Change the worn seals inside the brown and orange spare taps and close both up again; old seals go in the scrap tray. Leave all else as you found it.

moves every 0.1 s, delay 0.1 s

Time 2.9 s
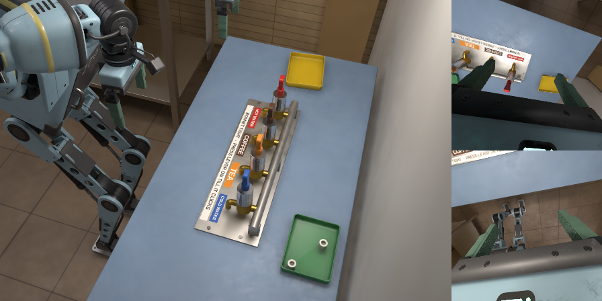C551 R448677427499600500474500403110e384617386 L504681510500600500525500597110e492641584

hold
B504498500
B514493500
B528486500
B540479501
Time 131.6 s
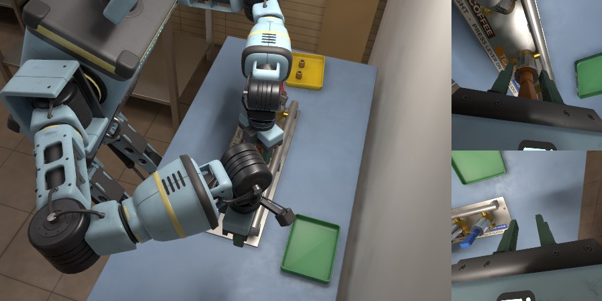C551 R509706365500600500470500405033e436665341 L523729434501600500562500422048e522662510

L500500500500533500500
L500500500500547500500
L500500500500554500500e500502500
L500500500500555500500
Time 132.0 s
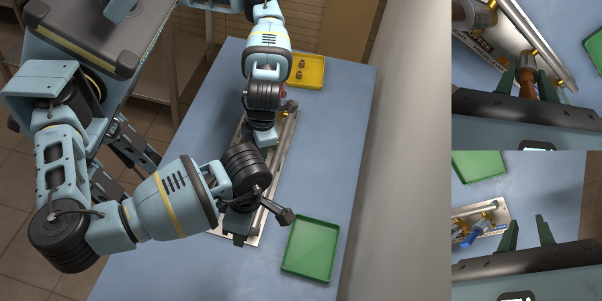C551 R509706365500600500470500405033e436665341 L523729434500600500519500402039e523663510

L500500499500555500500
L500500499500555500500
L500500499500554500500
L500500499499555500500
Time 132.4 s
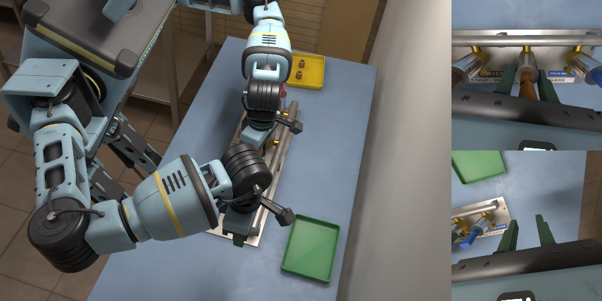C551 R509706365500600500470500405033e436664341 L523729434500600500440501420039e523665510

L500500499499555500500
L500500499500554500500
L500500499499555500500
L500500499499555500500
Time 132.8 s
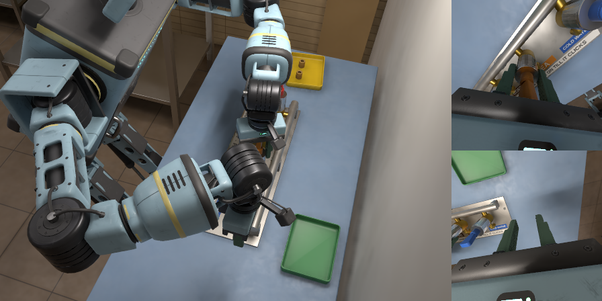C551 R509706365500600500470500405033e436664341 L523729434501600501400501491039e523667510

L500500499500554500500
L500500499500555500500
L500500499499555500500e500498499
L500500499500555500500
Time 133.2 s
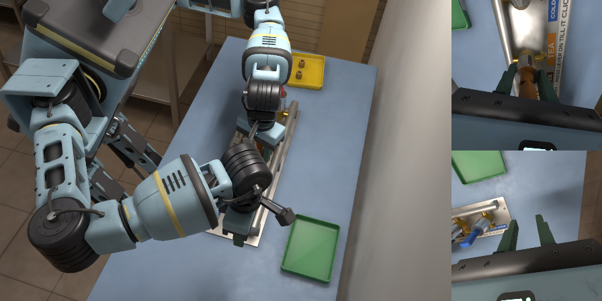C551 R509706365500600500470500405033e436664341 L523730434501600500427500568039e523668510

L500500499500555500500
L500500499499554501500
L500500499500554500500
L500500499500555500500
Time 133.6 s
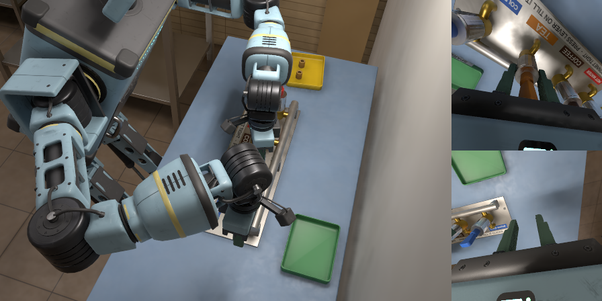C551 R509706365500600500470500405033e436664341 L523730434500600500501500600039e523669511

L500500499499555500500
L500500499499555500500
L500500499500554500500
L500500499499549500510
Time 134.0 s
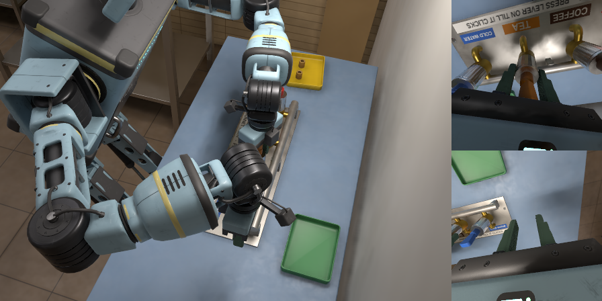C551 R509706365500600500470500405033e436664341 L523730434500600501575499566039e523670510

L500499500499524500509
L500500500500494500500
L500500500500469501500
L500500500500452501500
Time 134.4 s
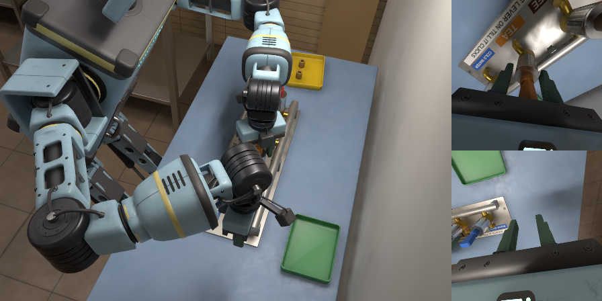C551 R509706365500600500470500405033e436664341 L523730434501600500593499536048e523670511

L500500500501446500500
L500500500501446500500e499495498
L500500500500445500500
L500500501500445500500
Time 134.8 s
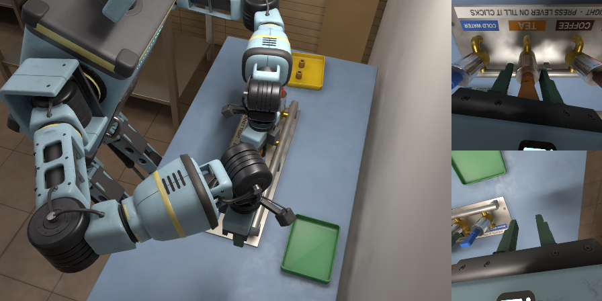C551 R509706365500600500470500405033e436664341 L523730434500600501542499591048e523669510

L500501501500446500500
L500500500500446500500
L500500499500445500500
L500500500500445500500
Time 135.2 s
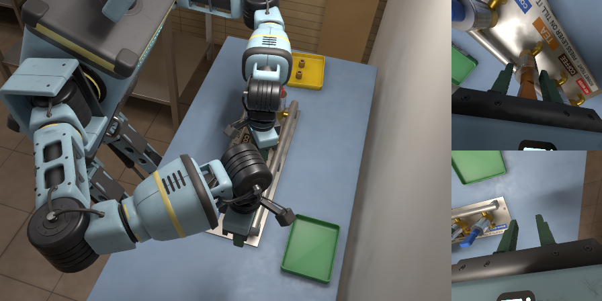C551 R509706365500600500470500405033e436664341 L523730434500600500461500592048e523669511

L500500500500446500500e500495500
L500500500500445500500
L500500500500445500500
L500499500500446500500
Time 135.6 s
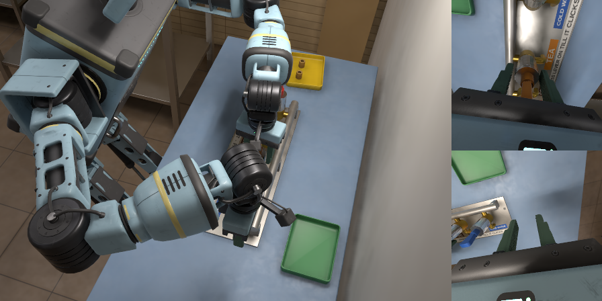C551 R509706365500600500470500405033e436664341 L523730434500600500405500533048e523667510

L500500500500446500500
L500500500500445500500
L500500500500445500500
L500500500500445500500
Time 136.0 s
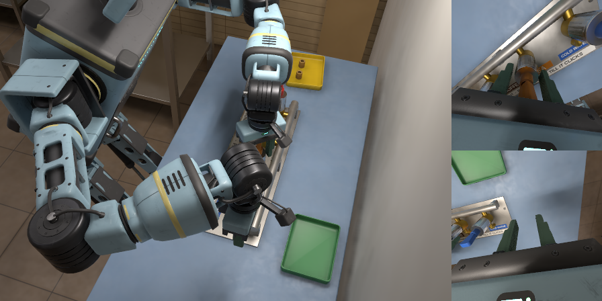C551 R509706365500600500470500405033e436664341 L523730434500600500412500452048e523666510

L500500500500445500500e499494499
L500500500500446501500
L500500500500446501500
L500501501501446500500
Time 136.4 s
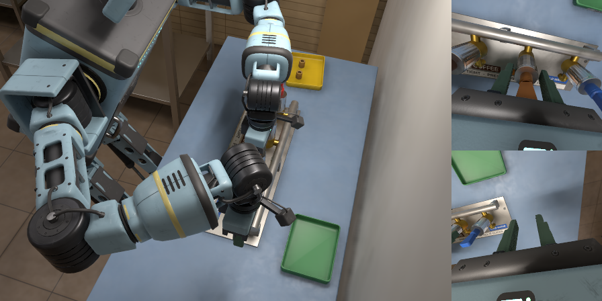C551 R509706365500600500470500405033e436664341 L523729434500600500477500403048e523664510

L500500500501445500500
L499500500500445500500
L500500500500446500500e499493499
L500500500500450500500
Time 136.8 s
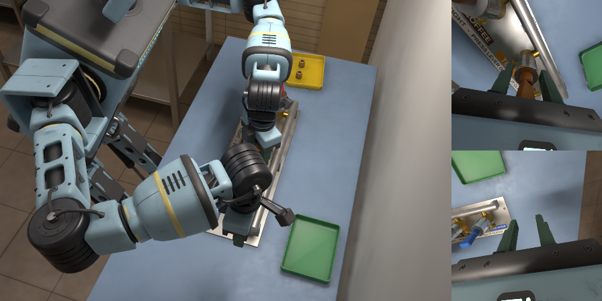C551 R509706365500600500470500405033e436664341 L523730434500600500556500417048e523663510

L500500500500468500500
hold
L500500500
hold
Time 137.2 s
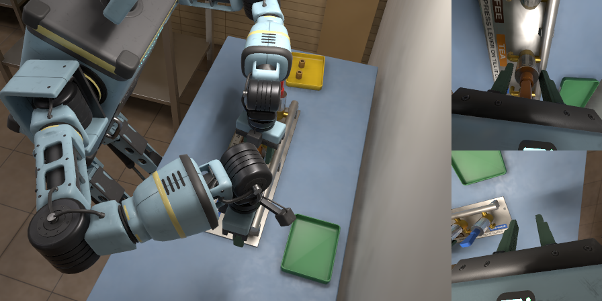C551 R509705365500600500470500405033e436665341 L523730434501600500589499454048e522661510

L500500500500501500481
L500500500500508500500
L500500500500517500500
L500500500500531500500
L500500500500544500500
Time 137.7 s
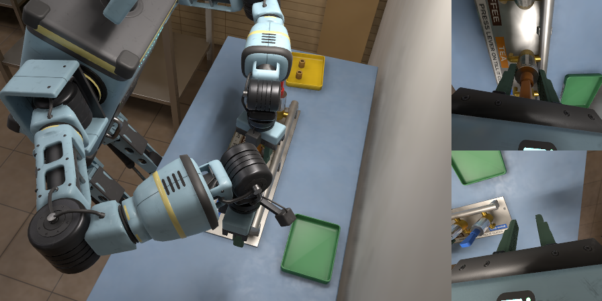C551 R509706365500600500470500405033e436665341 L523730434501600500582499443039e522661510

L500500500500549500500
L500500500500550500500
L500500500500550500500
L500500500500550500500
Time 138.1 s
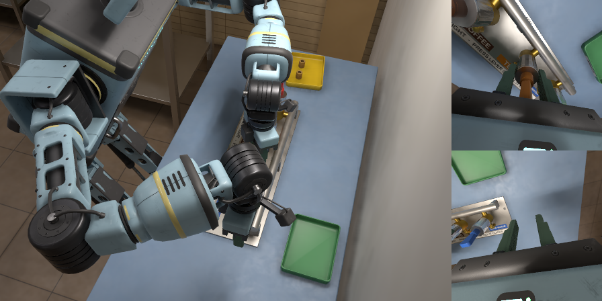C551 R509706365500600500470500405033e436665341 L523730434500600500525500403038e523664510

L500500499500549500500
L500500499500550500500e499499500
L500500499500550500500
L500500499500550500500
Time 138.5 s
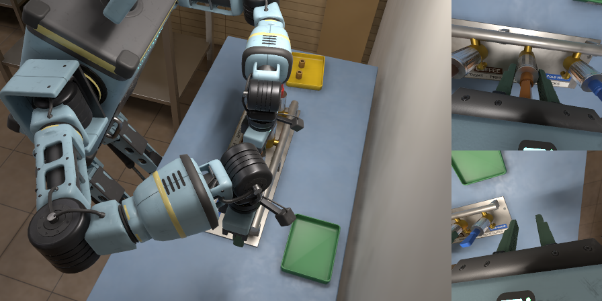C551 R509705365500600500470500405033e436664341 L523730434500600500451500413038e523665510

L500500499499550500500
L500500499499550500500
L500500499499550500500
L500500499499550500500
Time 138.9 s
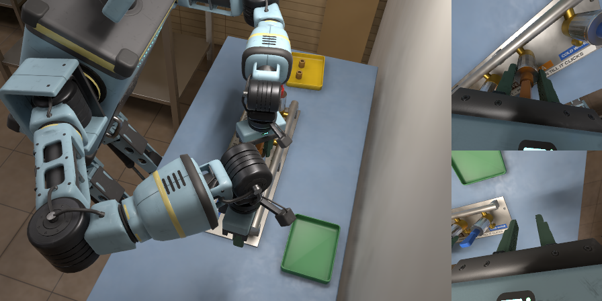C551 R509706365500600500470500405033e436664341 L523730434500600501405501470038e523666510

L500500499499550500500
L500500499499550500500
L500500499500550500500
L500500499500550500500
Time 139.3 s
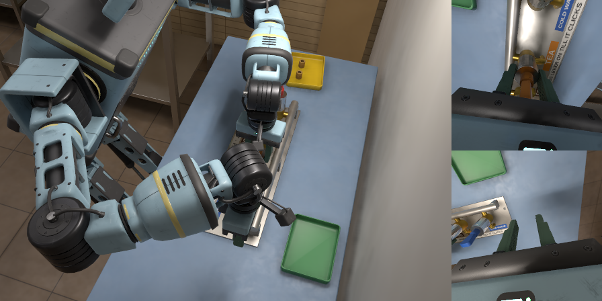C551 R509706365500600500470500405033e436664341 L523730434500600500410500545038e523668510

L500500499499550500500
L500500499499550500500
L500500499499550500500
L500500499499547500500
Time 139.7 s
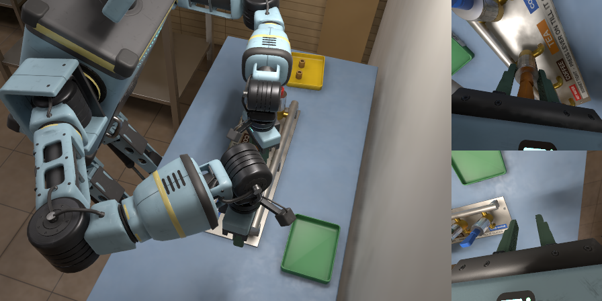C551 R509706365500600500470500405033e436664341 L523730434501600501466500594038e523669510

L500500499500534500500
L500499499500521500500
L500499499499515501500
L500499499499513500500
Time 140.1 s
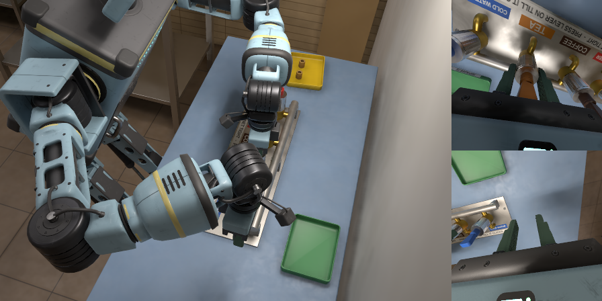C551 R509706365500600500470500405033e436664341 L523730434501600501518499598038e523670510

L500499499500513500500
L500499499500513500500
L500499499499510500500
L500499499499507500500
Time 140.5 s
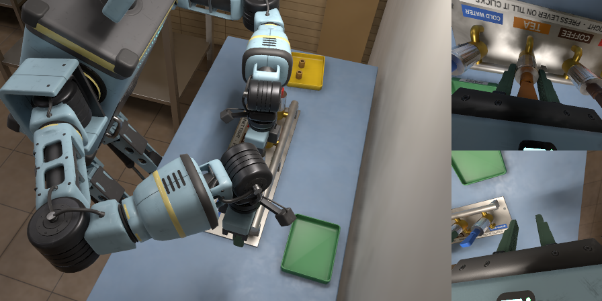C551 R509706365500600500470500405033e436664341 L523730434500600501536499593038e523670510

L500499499500506500500
L500499499500505500500
L500499499499505500500
L500499499499505500500
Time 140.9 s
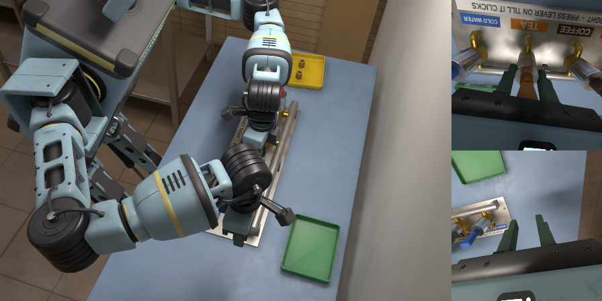C551 R509706365500600500470500405033e436664341 L523730434500600501543499590038e523670510

L500500500500499500500
hold
hold
hold
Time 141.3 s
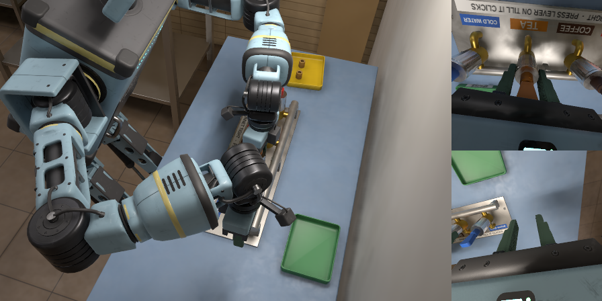C551 R509706365500600500470500405033e436664341 L523730434500600500545500589038e523670511

hold
L500500500500499500517
hold
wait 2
L500499500
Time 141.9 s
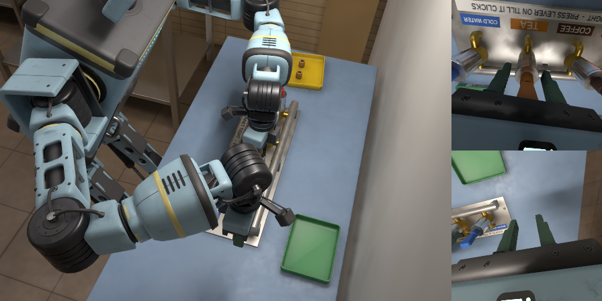C551 R509706365500600500470500405033e436664341 L523730434500600500544500590055e523670511

L500487500
L500472500
L500460500
L500454500
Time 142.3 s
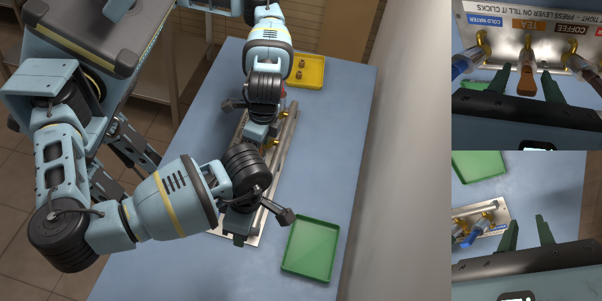C551 R509706365500600500470500405033e436664341 L523722434500600500544500590055e523667511

L500454501
L500458504
L501467515
L502476528
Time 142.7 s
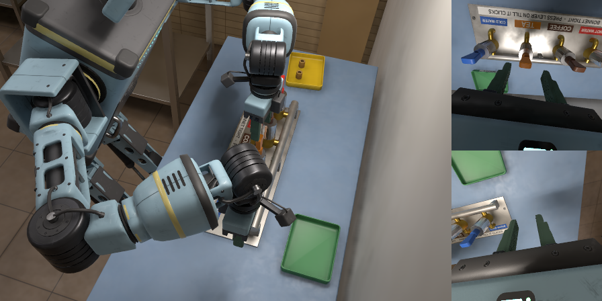C551 R509706365500600500470500405033e436664341 L523702436500600500544500590055e522657511

L502485536
L502491537
L502494530
L501496521
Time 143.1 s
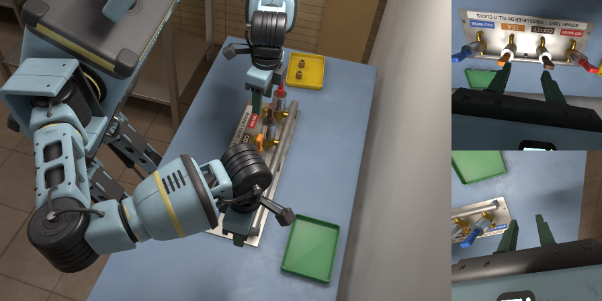C551 R509706365500600500470500405033e436664341 L524696451500600500544500590055e526654525

L500498511
hold
hold
hold
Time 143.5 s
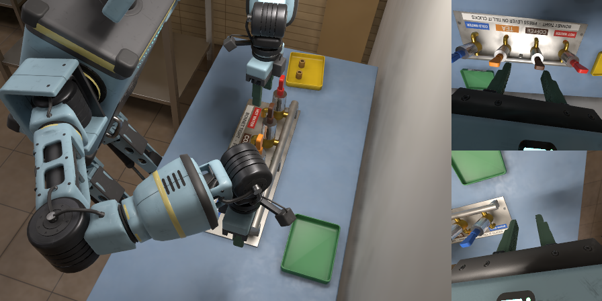C551 R509706365500600500470500405033e436664341 L524695455500600500544500590055e527653530

hold
hold
hold
hold
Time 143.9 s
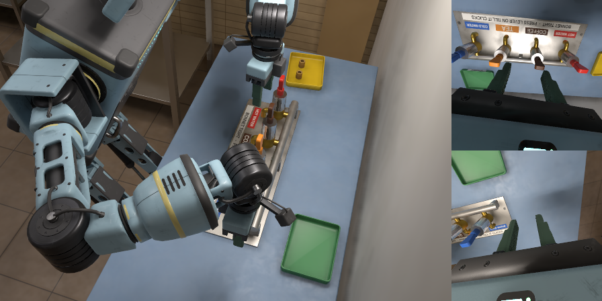C551 R509706365500600500470500405033e436664341 L524695455500600500544500590055e527653530

hold
hold
hold
hold
